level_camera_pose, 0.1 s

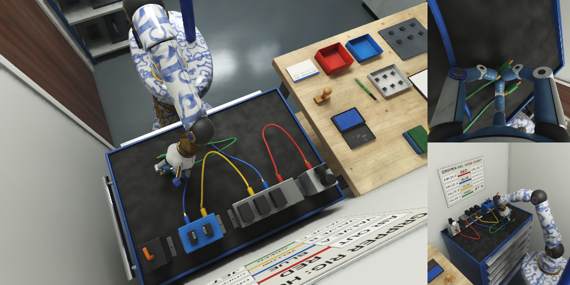R -152 768 194, -45 88 -17, -73 -24 64, 8, tips 0 -11 132, 12 7 130, -8 7 133. Base. Camera 786, -1 94 35, 100 1 0
R462692298455588483427476564008t500500500i500500500m500500500 B500500500

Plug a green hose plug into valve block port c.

R462691298455588483428476564000t500503498m507494495
